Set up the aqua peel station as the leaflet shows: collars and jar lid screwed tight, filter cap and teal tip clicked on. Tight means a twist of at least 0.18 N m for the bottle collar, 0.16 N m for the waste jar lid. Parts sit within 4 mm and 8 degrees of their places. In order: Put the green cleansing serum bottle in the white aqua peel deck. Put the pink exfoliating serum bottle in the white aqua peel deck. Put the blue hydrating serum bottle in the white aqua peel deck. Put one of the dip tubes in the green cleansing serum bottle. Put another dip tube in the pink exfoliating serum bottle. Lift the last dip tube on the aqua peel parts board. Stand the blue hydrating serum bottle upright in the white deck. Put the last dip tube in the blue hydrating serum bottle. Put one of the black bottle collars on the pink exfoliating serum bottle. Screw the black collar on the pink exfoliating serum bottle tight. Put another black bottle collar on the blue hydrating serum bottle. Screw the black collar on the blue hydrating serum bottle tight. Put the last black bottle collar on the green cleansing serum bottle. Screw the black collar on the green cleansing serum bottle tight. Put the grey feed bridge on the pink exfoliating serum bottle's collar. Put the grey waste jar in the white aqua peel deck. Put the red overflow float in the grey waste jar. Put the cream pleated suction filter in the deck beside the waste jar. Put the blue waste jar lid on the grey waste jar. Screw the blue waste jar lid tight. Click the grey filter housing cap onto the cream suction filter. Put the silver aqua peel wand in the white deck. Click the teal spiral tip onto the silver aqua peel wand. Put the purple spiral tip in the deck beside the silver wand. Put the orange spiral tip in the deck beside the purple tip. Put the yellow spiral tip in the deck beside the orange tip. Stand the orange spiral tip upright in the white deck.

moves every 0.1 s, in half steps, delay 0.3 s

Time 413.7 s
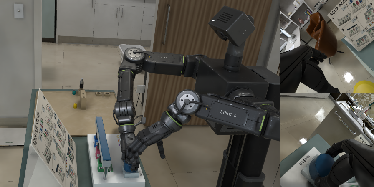C523 R510689524500600500534500406050t513508604i520570605m505571605r492533555l482533550e504618614 L518637460500600500598500522080t513510603i518411604m503410605r489410602l476412586e612597440

R500500503501552501500t501515498i500490499m500491499r500500498l500500498
R503500503501568501500r500500498e509426476
R504500504500578500500r500500498l500500498e503478497
R503500503499584499500t503515498r500500498
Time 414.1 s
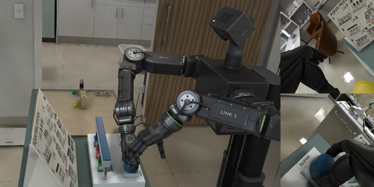C523 R510689524500600501526501403045t512511604i520569605m506570605r492533552l482533547e504612613 L518637460500600500598500522080t513510603i518411604m503410605r489410602l476412586e612597440

R499500504497594500500t507515498i499492499r500500498l500501498
R496498504499606501500
R497500506499612501500t510515498m498489498r499501498l500501498
R500498503499614501500e505540445
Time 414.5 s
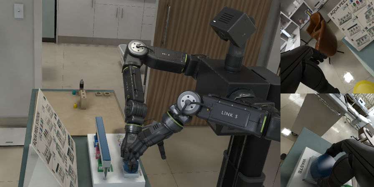C523 R511689524500600502480502402045t507511604i521568605m507571605r492533550l482533545e504613613 L518637460500600500598500522080t513510603i518411604m503410605r489410602l476412586e612597440

R503498503499592501500t514514499i496490500m499493499l500501499e507518439
R504498501500556503500
R507500501t517514499i497491499m500497500r500501499
hold
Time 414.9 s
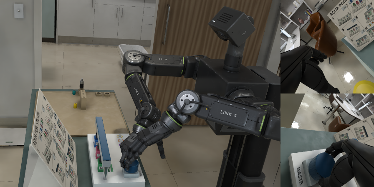C523 R510689524501600500425501433042t503513603i522568605m505567605r492534548l482535543e504620608 L517637460500600500598500522080t513510603i518411604m503410605r489410602l476412586e612597440

R506502497500504500500
hold
Rt514511499m499499500r500501500
Rt508505500i499495500
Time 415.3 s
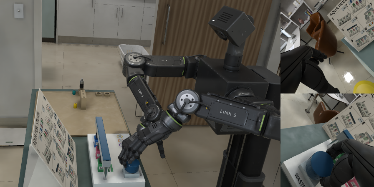C523 R510688525500600500416500446038t504515603i520568605m505563604r492535547l482535543e505620605 L517637461500600500598500522080t513510603i518411604m503410605r489410602l476412586e612597440

R508500497t501500500i500501500m501500500r500499500
Rt501499500m501501500r500499500
Rt502498501i500502500m501502500
R506490500t503497501i500502500m500503500
R504472501t504497501i500503500m500504500
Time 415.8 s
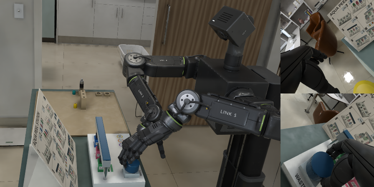C523 R510688525500600500416500446039t501514603i520568606m505564605r492535547l482535543e505620605 L518637460500600500598500522080t513510603i518411604m503410605r489410602l476412586e612597440

R502450507t508490501i500508500m500510500r500500503l500500502e501456501
R501434517t511485501i500511500m500515500r500499503l500498504e503430508
R493434543501502499500t509488500i500508500m500511500r500499506l500499503e504420531
R482440570501504499500t504496500i500502500m500504500l501499504e506418562
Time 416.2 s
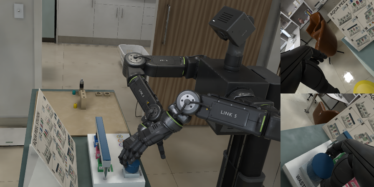C523 R510686524500600500415500447047t503510604i520571606m505568605r492534547l482535543e505617605 L518637460500600500598500522080t513510603i518411604m503410605r489410602l476412586e612597440

R467452595500506500500l501499503e508430589
R457462610500506500500i500501499r500500503l500499503
R450474617501506499500t500503501i500501500m500499501
R444482617501506499500t500508500i500498500m500496500r500501500
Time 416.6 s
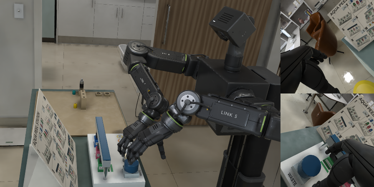C523 R508675532500600500415500448070t513498604i520580606m505580605r492533553l482534548e505603615 L518637460500600500598500522080t513510603i518411604m503410605r489410602l476412586e612597440

R437488616501506499500t501500500i500499500m501500500r500501500e531492620
R432488614503506500500t500504500i499496500m500497500
R427486609501506501500t500497500i500499500m500501500
R427486607500506500500
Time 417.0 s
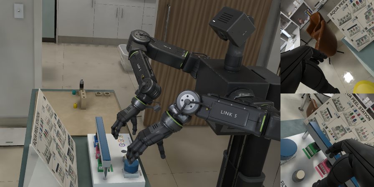C523 R499670552500600500413500451063t513503605i520579605m505578605r492534555l482533550e509600637 L518637460500600500598500522080t513510603i518411604m503410605r489410602l476412586e612597440

R421492601500506500500i500501500
R412496596500506500500e538508568
R406502591501506501500
R401502585501506501500
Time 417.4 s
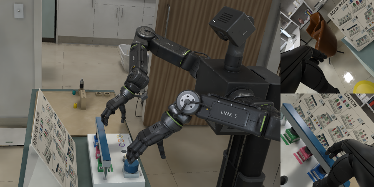C523 R486668570500600500411500454065t513501605i520578605m505578605r492534555l482533550e517601655 L518637460500600500598500522080t513510603i518411604m503410605r489410602l476412586e612597440

R399508581501506501500
R393514576501506501500
R393522570501506501500e490514491
R395530564501506501500e481518480
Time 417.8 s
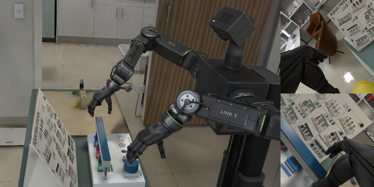C523 R469669586501600500410500457065t513500605i520578605m505579605r492534555l482533550e521603663 L518637460500600500598500522080t513510603i518411604m503410605r489410602l476412586e612597440

R399544554500506503500e473526470
R407562542499506501500e466538461
R425578529e465540455
R448588518500504503500
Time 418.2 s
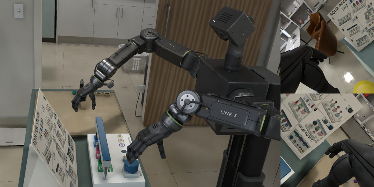C523 R450673598501600500408501460065t513500605i520578605m505579605r492534555l482533550e519606660 L518637460500600500598500522080t513510603i518411604m503410605r489410602l476412586e612597440

R471582508
R486566503
R497544500
hold
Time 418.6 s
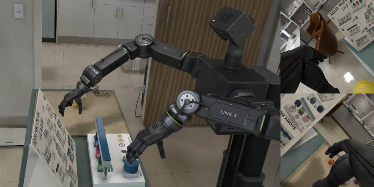C523 R437686603501600500407501462066t513500605i520578605m505579605r492534555l482533550e514614654 L517637460500600500598500522080t513510603i518411604m503410605r489410602l476412586e612597440

R501508499500502500500
hold
hold
hold
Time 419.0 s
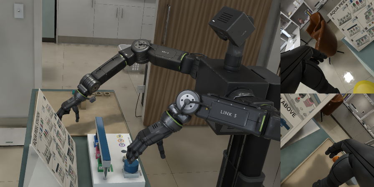C523 R436694604500600500407500463066t513500605i520578605m505579605r492534555l482533550e512617652 L518637460500600500598500522080t513510603i518411604m503410605r489410602l476412586e612597440

hold
hold
R504498498
hold
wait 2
